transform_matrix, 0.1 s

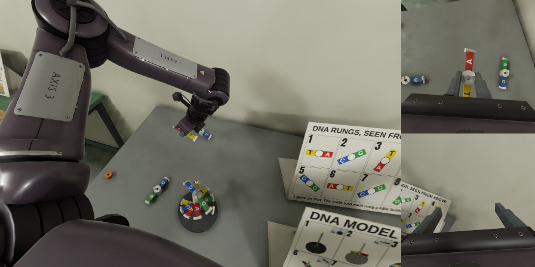R 510 -669 455, 91 36 -20, 41 -80 43, 110. L 501 287 151, 10 45 -89, 98 -20 1, 27. Base. Head 26 47. Camera 126 32 620, 61 30 -73, 44 -90 0
right matrix: 0.003 0.409 0.913 0.510 0.475 -0.804 0.358 -0.669 0.880 0.433 -0.196 0.455; gripper: 0.110
left matrix: 0.175 0.980 0.095 0.501 0.873 -0.199 0.446 0.287 0.456 0.005 -0.890 0.151; gripper: 0.027
base: 0.000 0.000 0.000
head: 0.455 0.820

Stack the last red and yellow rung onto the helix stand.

right matrix: 0.003 0.409 0.913 0.509 0.475 -0.804 0.359 -0.669 0.880 0.432 -0.197 0.456
left matrix: 0.120 0.991 0.060 0.480 0.881 -0.134 0.454 0.266 0.458 -0.002 -0.889 0.185; gripper: 0.000
head: 0.454 0.820
